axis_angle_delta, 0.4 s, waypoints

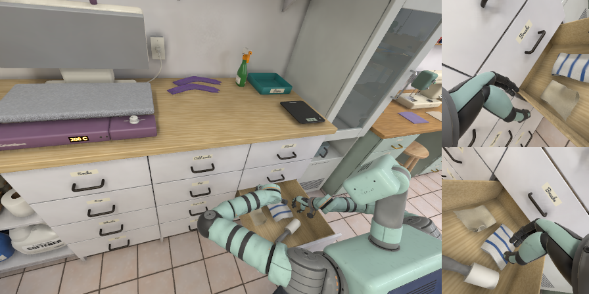R 513 -111 223, -2 0 -100, 99 16 -2, 20, tips 13 23 104, 17 55 106, 3 55 105. L 575 107 300, 1 0 -100, -97 25 -1, 42, tips 13 -12 104, 18 -66 105, 3 -67 105. Base. Camera 106 561 1133, 69 -29 -66, -28 -95 13

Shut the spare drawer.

right position: -8.8 4.5 -0.8; rotation: 0.01 -0.36 0.93 1.1; gripper: 1.0; thumb: 0.1 0.8 -0.1; index: 0.0 -0.7 -0.2; middle: 0.0 -0.3 0.0
left position: 0.0 0.0 0.0; gripper: 4.2; index: 0.0 -0.1 0.0; middle: 0.0 0.0 0.0
base: 0.0 -0.1 0.0
